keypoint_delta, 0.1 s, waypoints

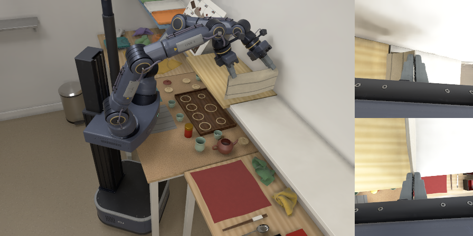R 261 650 1049, 45 89 0, 33 -17 -93, 2. L 451 653 1127, 68 61 -40, 24 -71 -67, 2. Base. Camera 1993, 2 65 76, 100 -3 0

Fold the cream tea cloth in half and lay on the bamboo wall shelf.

R504510502502499497499500506 L504508502499505504502499498 B501500500
